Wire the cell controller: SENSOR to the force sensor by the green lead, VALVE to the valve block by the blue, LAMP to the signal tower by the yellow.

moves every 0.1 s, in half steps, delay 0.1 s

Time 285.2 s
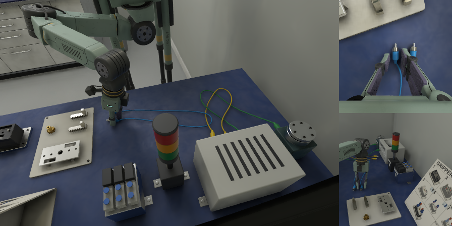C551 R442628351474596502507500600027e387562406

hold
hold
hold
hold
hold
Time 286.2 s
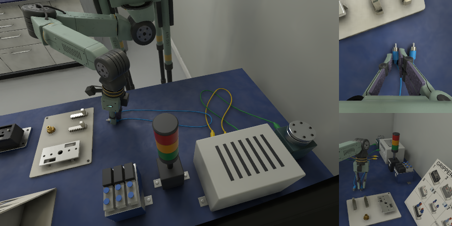C551 R442628351474596502507500600014e387562406

R500472500500488500500
R503452499500484500500e500488509
R507438500500482500500
R523420497500472500500
R540408495500462500500
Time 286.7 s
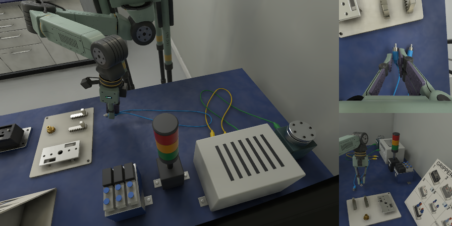C551 R443618351474597498495501600014e387560407

R561408494502452501500
R577422491502450501500
R591440490499450502500
R602452487499450502500e554482438
R607468485500448500500
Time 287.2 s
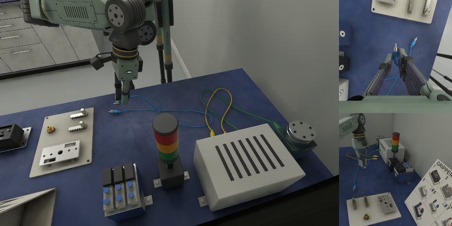C551 R461597349476596487454500589014e395551401

R610480485501448498500
R612490486498450499500
R612498486498450499500
R613506484498450499500
R612516481500448500500e570516441
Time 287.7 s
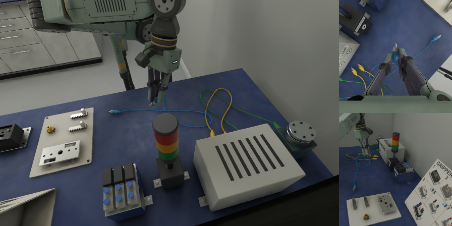C551 R489594345483596478420500560014e412549384

R610524480498448499500e569524443
R609532482499448497500
R603538481499450497500
R598548478498450499500
R591560474498450499500
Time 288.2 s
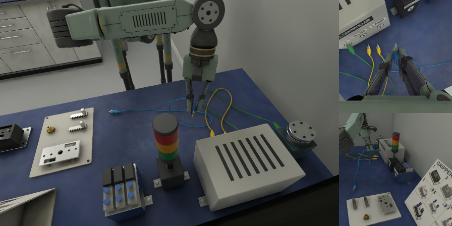C551 R517601340494596473402500519014e430554370

R578566476498452499500
R560568476499454497500
R537560480499460497500
R516546484499472497500
R505528491500482500500
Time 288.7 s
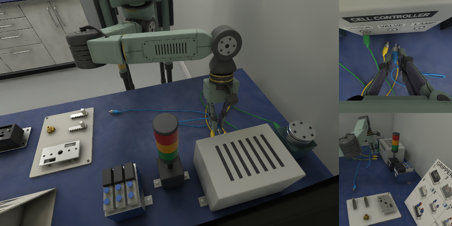C551 R533616334506596473402500480014e440564363

R500514496
hold
hold
hold
R504500489
R508500474499498497500
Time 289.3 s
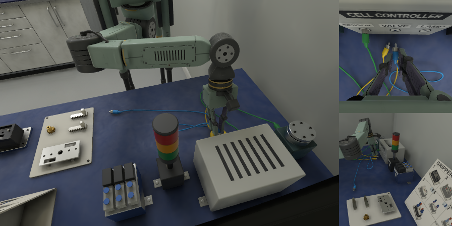C551 R533619333507596473403500474014e440567362

R509500468
R508500470
R508500477500500500500
R506500481
R504500484
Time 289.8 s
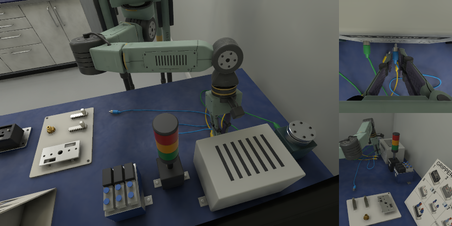C551 R535619327508596473404501474014e442568361

R504500484
R504500481
R504500481
hold
hold
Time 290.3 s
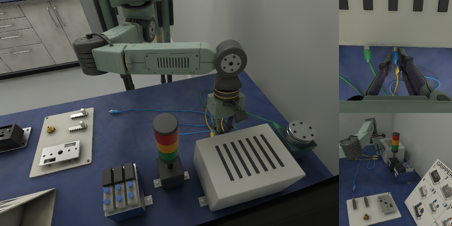C551 R536619324508596474404501473014e444568361

hold
hold
R499500497
R498500503
R497500505
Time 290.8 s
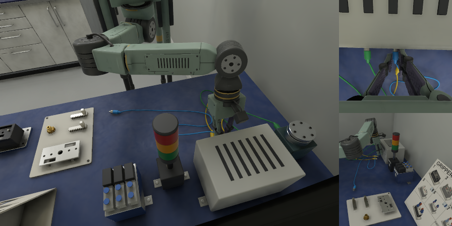C551 R536619324508596474404501473014e444568361

hold
hold
R498500503502500501513
hold
hold
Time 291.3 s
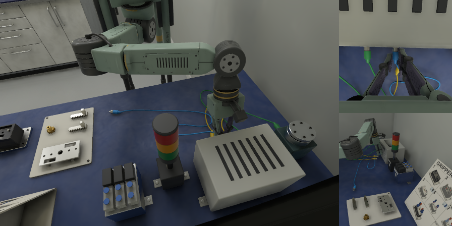C551 R536619324508596473404501473014e443568361

hold
hold
hold
hold
R500486504500506500500
R496470511500512500500
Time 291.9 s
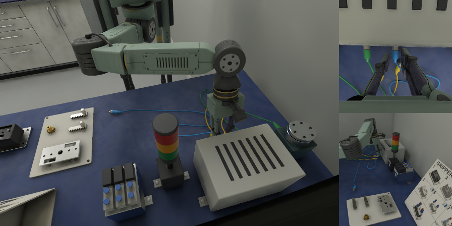C551 R536619325508596474404501473027e443568361

R485456519500518500500
R469454526500522500500e481474512
R442454533500536500500e463470520
R416462542502550501500e447468528
R401472545502560501500e437468533
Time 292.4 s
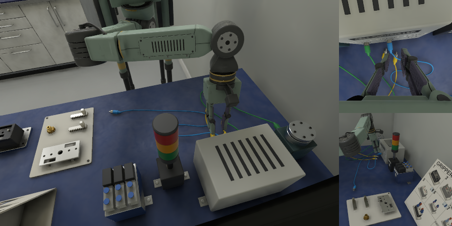C551 R529609330503596472400501492027e439562364

R395482546502564501500
R392492544502566501500
R392498544502564501500
R390502543502564501500
R393504542502564501500
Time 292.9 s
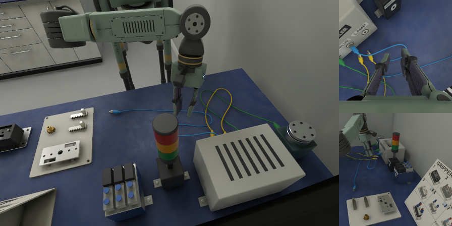C551 R503605342489596475411501545027e422555374

R392508540502566501500
R391512541504566500500e430496559
R392516540503564499500e432502563
R392518540503564499500e433504570
R395522539502564501500e438504573
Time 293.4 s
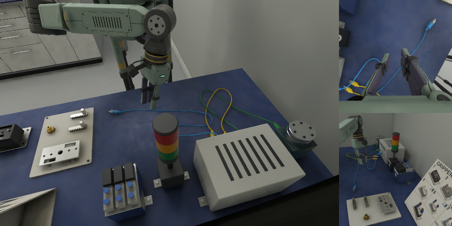C551 R476607352478596485449502586027e404552389

R399526539502566501500
R416530530502560501500
R436530523503550499500
R459526516503536499500
R479522509502522501500
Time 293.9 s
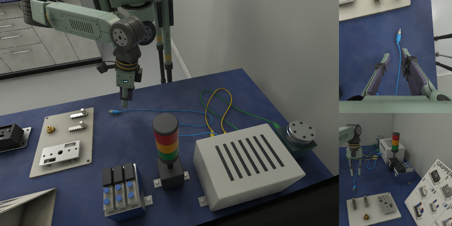C551 R453614361475597499499501600027e390554406

R494512503499510502500
R500504500500504500500
R500500500
hold
R496502500
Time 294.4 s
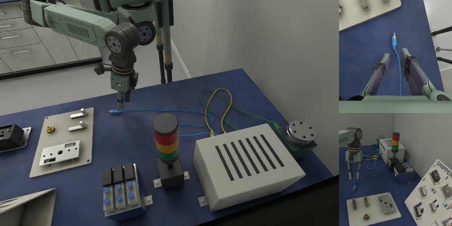C551 R451616362475597502510500600027e389554408

R483512497
R468524496499502502500
R464534495499504502500
R466538499
R477536501
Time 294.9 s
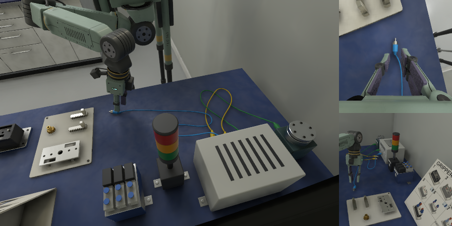C551 R445621361474597502511500599027e387556411

R486532501
R496524500
R498516499
R500508500e499510495
hold
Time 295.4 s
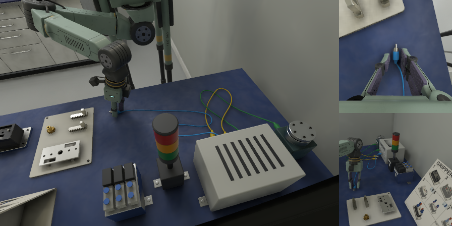C551 R442628361474597502511501599027e385560412

hold
R500504500502500501473
hold
hold
hold
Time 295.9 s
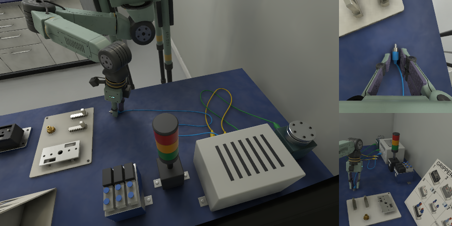C551 R442628362474596503511500599021e385561412

hold
hold
hold
R500502500
hold
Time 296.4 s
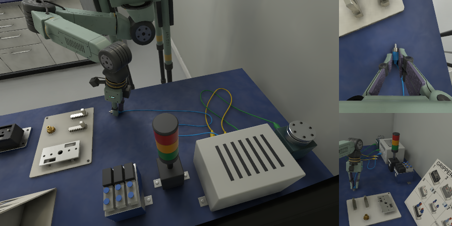C551 R442628362474596503511500599014e385561412

hold
R500488500500494500500
R500474500500488500500
R499456497500482500500
R500444496500476500500
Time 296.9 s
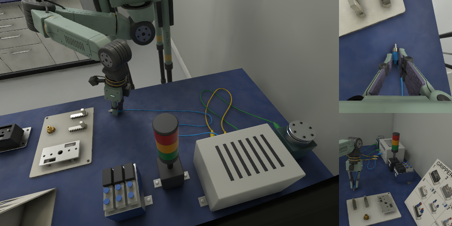C551 R442626362473596502507500600014e385560412

R503428486500460500500
R508418474499444502500
R511418456499432502500
R518430441499430502500e508508474
R522450425499428502500
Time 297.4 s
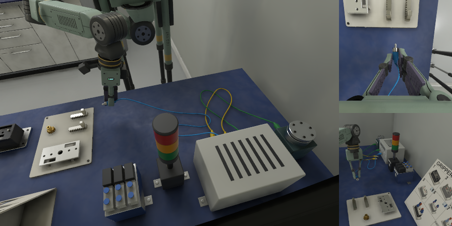C551 R443608356475596491468501595014e386556414

R526468411499424502500
R528492407499426502500
R529510406497426501500
R527528412497428501500
R526542414497426501500
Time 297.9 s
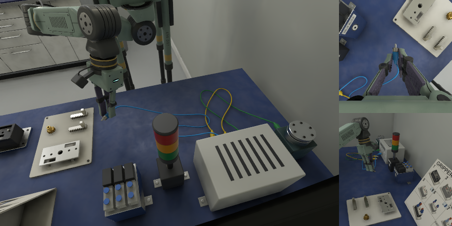C551 R449601335484596478418500557014e389562403

R523552423496426500500
R521560431497426498500
R516560447497434498500
R513554461497442501500
R508540477497458501500
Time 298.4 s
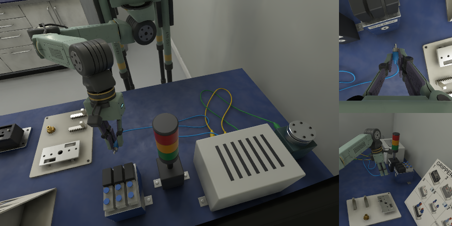C551 R455614317502596472400501496014e390575395

R504526489498474499500
R500512496498488499500
R500504500500496500500
hold
hold
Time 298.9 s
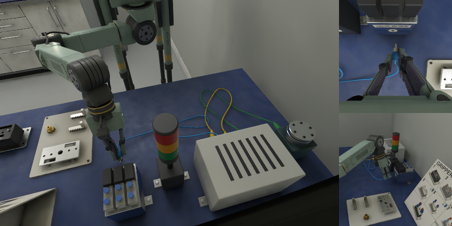C551 R456619313508595471403500475014e390581394

R510500487502498501500
R517500475
R518502469
R511502472
R506500478
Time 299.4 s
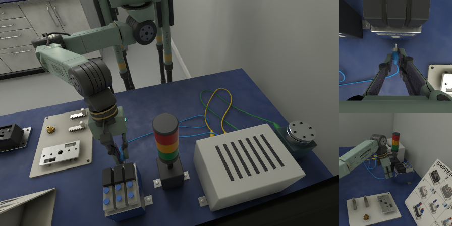C551 R459620309507596473403500474014e393580390

R505498480
R503500483
R504500481
R506500478
R506502481
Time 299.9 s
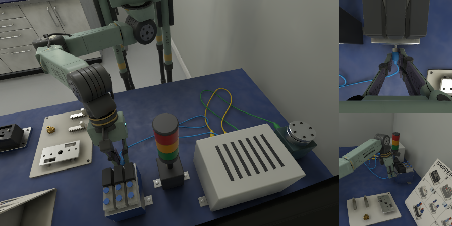C551 R459619306507596473403500474014e396579387

hold
hold
hold
hold
R502502497
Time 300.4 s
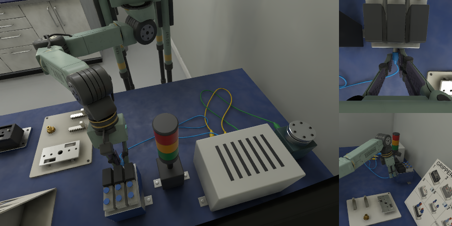C551 R460619304507596474403500474014e397579386

R501502503
R500502504
hold
hold
R501502503500498500513
